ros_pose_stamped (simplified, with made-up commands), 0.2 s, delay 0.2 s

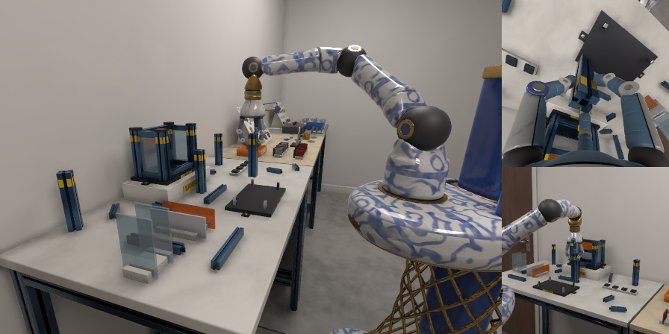R 460 -312 185, -1 0 -100, 38 93 0, 30, tips 0 -23 147, 21 11 148, -20 11 147. Base. Camera 538 603 355, -8 -96 -28, -100 8 1
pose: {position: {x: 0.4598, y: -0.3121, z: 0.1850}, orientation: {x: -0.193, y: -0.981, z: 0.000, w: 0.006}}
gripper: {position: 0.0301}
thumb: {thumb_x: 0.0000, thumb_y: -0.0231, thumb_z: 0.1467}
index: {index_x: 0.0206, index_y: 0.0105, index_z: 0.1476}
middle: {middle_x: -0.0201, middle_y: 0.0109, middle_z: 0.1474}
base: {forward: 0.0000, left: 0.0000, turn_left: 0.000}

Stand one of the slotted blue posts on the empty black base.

pose: {position: {x: 0.4588, y: -0.3125, z: 0.1816}, orientation: {x: -0.192, y: -0.981, z: 0.000, w: 0.004}}
gripper: {position: 0.0156}
thumb: {thumb_x: 0.0000, thumb_y: -0.0178, thumb_z: 0.1449}
index: {index_x: 0.0047, index_y: 0.0048, index_z: 0.1408}
middle: {middle_x: -0.0047, middle_y: 0.0067, middle_z: 0.1415}
